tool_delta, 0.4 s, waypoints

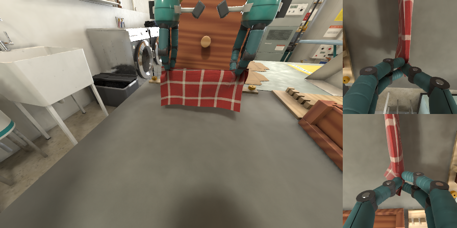R 176 90 308, 0 100 0, 25 0 97, 0, tips 0 -5 145, 12 11 146, -12 9 147. L -10 90 352, 0 100 0, -25 0 -97, 0, tips 0 11 144, 12 0 145, -12 -2 146. Base. Head 5 38. Camera 239, 0 62 79, 100 0 0

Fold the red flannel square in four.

R483497500500500500500t500512493i500493497m500487495 L517503500500500500500t500490495i500507497m500507497 B500500500
